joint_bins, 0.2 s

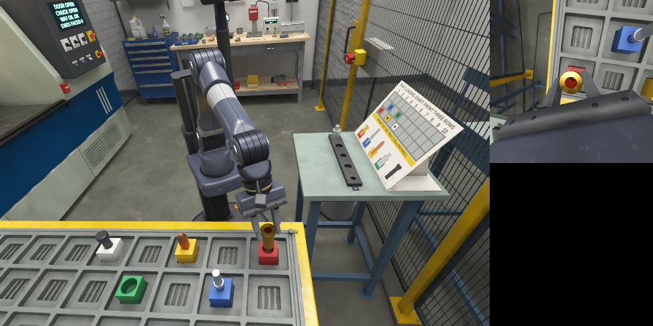R joints 5 31 70 1 60 0, 619 -47 169, 32 -1 -95, -10 -99 -2, 40. Torso joints 472. Base. Camera 945 -230 678, -73 31 -61, 44 89 -8

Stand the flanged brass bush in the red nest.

127 128 134 125 121 130 0 128 128 128 128
